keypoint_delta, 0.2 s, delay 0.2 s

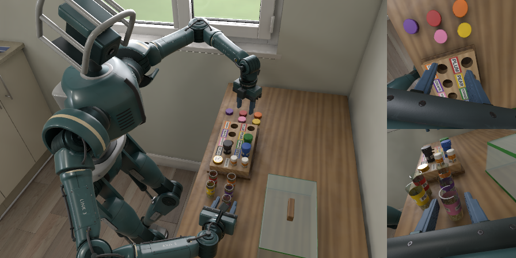R 65 905 621, 33 34 88, 93 0 -35, 48. L 174 828 1033, -2 100 2, 70 3 -71, 52. Base. Camera 1752, -3 67 74, 100 5 0

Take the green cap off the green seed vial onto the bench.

R494436481500500500500500500 L499499402501501499502501499 B500500500
